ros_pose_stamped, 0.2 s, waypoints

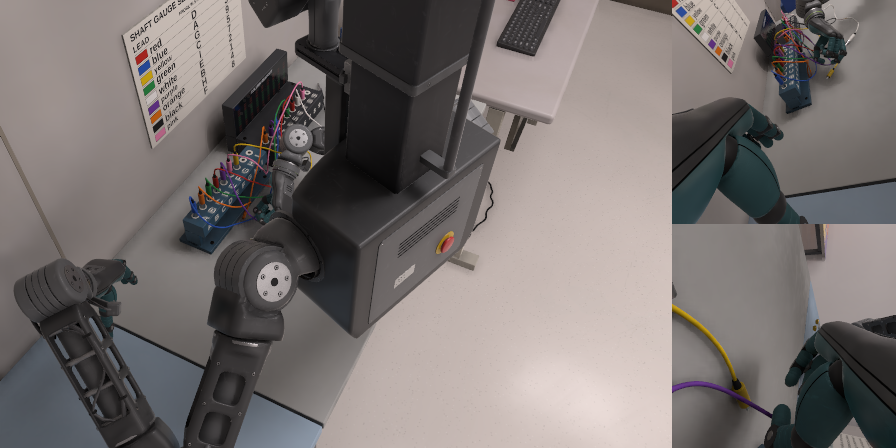R 354 11 48, 26 73 -64, -94 34 0, 12, tips 17 28 106, 18 66 108, 6 44 74, -10 40 66. L 254 397 228, -1 0 -100, -64 77 0, 96, tips 15 12 123, 21 -106 124, 4 -106 125, -13 -107 122. Base. Camera -414 559 1148, 45 -47 -76, -70 -71 3
right_pose: {position: {x: 0.3544, y: 0.0112, z: 0.0480}, orientation: {x: -0.520, y: 0.740, z: 0.246, w: 0.348}}
right_gripper: {position: 0.0119}
right_thumb: {thumb_x: 0.0174, thumb_y: 0.0279, thumb_z: 0.1060}
right_index: {index_x: 0.0175, index_y: 0.0661, index_z: 0.1077}
right_middle: {middle_x: 0.0061, middle_y: 0.0436, middle_z: 0.0740}
right_ring: {ring_x: -0.0101, ring_y: 0.0401, ring_z: 0.0665}
left_pose: {position: {x: 0.2543, y: 0.3965, z: 0.2279}, orientation: {x: 0.341, y: -0.940, z: -0.002, w: 0.002}}
left_gripper: {position: 0.0960}
left_thumb: {thumb_x: 0.0150, thumb_y: 0.0120, thumb_z: 0.1231}
left_index: {index_x: 0.0211, index_y: -0.1057, index_z: 0.1242}
left_middle: {middle_x: 0.0040, middle_y: -0.1062, middle_z: 0.1253}
left_ring: {ring_x: -0.0125, ring_y: -0.1069, ring_z: 0.1215}
base: {forward: 0.0000, left: 0.0000, turn_left: 0.000}

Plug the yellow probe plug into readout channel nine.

right_pose: {position: {x: 0.3550, y: 0.0120, z: 0.0446}, orientation: {x: -0.528, y: 0.730, z: 0.255, w: 0.352}}
right_thumb: {thumb_x: 0.0174, thumb_y: 0.0270, thumb_z: 0.1066}
right_index: {index_x: 0.0175, index_y: 0.0659, index_z: 0.1076}
right_middle: {middle_x: 0.0061, middle_y: 0.0439, middle_z: 0.0742}
right_ring: {ring_x: -0.0101, ring_y: 0.0401, ring_z: 0.0664}
left_pose: {position: {x: 0.2546, y: 0.3964, z: 0.2279}, orientation: {x: 0.341, y: -0.940, z: -0.002, w: 0.002}}
